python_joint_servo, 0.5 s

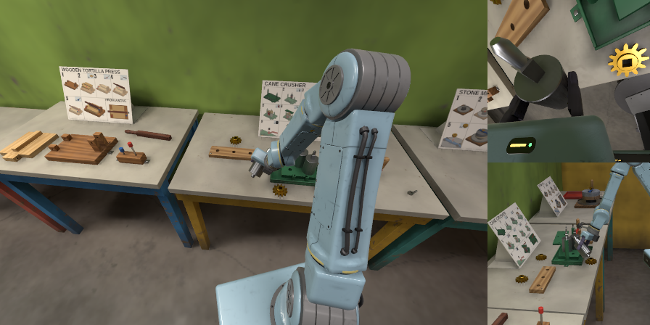R joints 23 27 17 131 2 -8 -147, 532 -45 116, 52 6 -86, -54 -75 -38, 55. Torso joints 506. Base. Camera 19 166 696, 69 -16 -71, -22 -97 0
arm.servo_j([0.397, 0.479, 0.304, 2.279, 0.032, -0.146, -2.560])
arm.gripper.move(0.055)
torso.move(0.506)
base.move(0.000, 0.000, 0.000)

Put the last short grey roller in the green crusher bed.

arm.servo_j([-0.106, 0.502, -0.243, 2.370, 0.420, -0.531, -2.646])
arm.gripper.move(0.046)
